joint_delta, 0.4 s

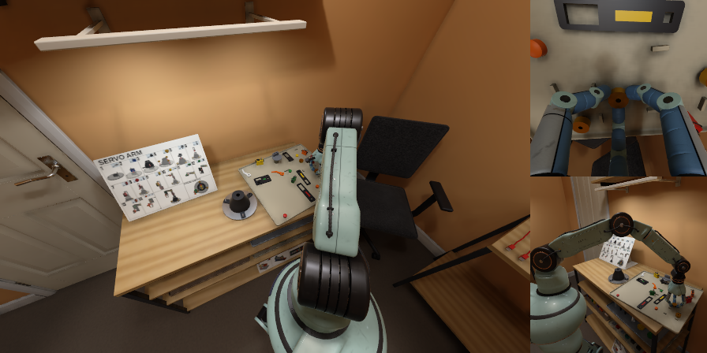R joints 63 61 68 7 47 -15, 272 -569 824, 0 -1 -100, 62 -79 1, 22, tips 0 -20 147, 16 9 146, -16 9 146. Torso joints 302. Base. Head -48 48. Camera 23 151 1553, 45 -50 -74, -74 -67 0

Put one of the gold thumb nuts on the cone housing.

R501478511499511501485t500505498i494497497m506496497
